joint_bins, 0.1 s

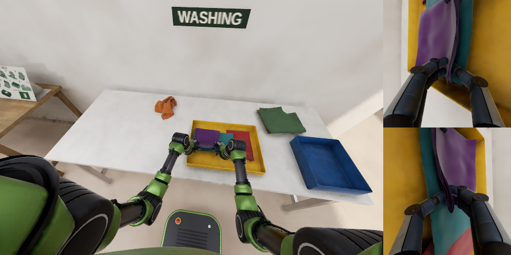R joints -6 5 94 17 -94 -7, 588 -94 49, 65 38 -66, 71 0 71, 0, tips 0 -9 144, 12 9 146, -12 9 146. L joints -13 6 93 15 -92 0, 586 44 49, 65 -37 -66, -71 0 -70, 0, tips 0 11 147, 12 -6 148, -12 -7 148. Torso joints 642. Base. Head 8 52. Camera 108 10 861, 61 9 -79, 14 -99 0

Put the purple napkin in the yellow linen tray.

128 128 128 128 128 128 0 128 128 128 128 128 128 128 128 128 128 128 128 128 128 128 0 128 128 128 128 128 128 128 128 128 128 128 128 128 128 128
